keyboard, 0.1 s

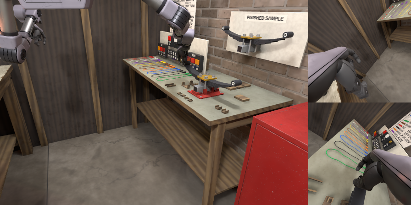R 191 345 1434, 10 99 4, -23 -1 97, 13, tips 15 26 124, 22 67 126, 5 43 74, -11 40 66, -27 38 59. L -733 210 1370, 0 100 0, 9 0 -100, 38, tips 15 -10 115, 24 -82 117, 5 -43 74, -11 -40 66, -27 -38 59. Base. Camera 1353, 0 41 91, 100 1 0

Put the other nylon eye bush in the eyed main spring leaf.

R> d1 f1 w1 x1 L> x1
